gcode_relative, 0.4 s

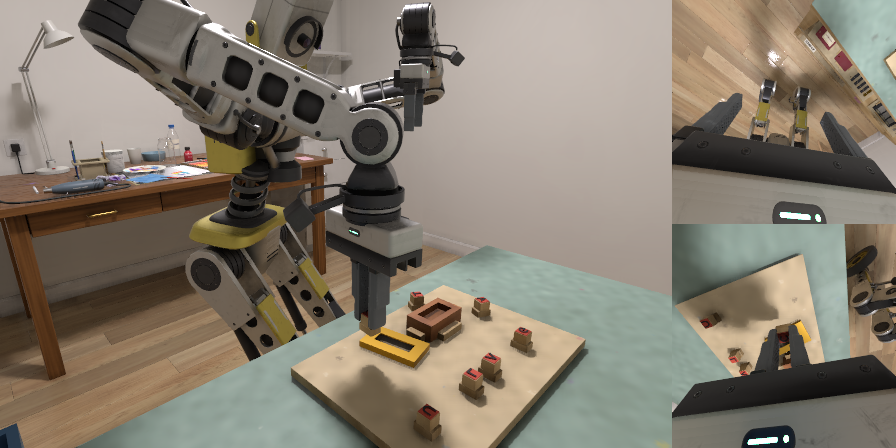R 375 -466 79, 0 0 -100, -83 56 0, 15. L 336 57 258, 0 0 -100, 0 -100 0, 110. Base. Camera 481 -883 329, -32 90 -31, 94 33 -1

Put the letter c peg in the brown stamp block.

T1 G91 G1 X21.7 Y34.4 Z-0.7 A0.1 B-0.3 C-47.6 S6.8
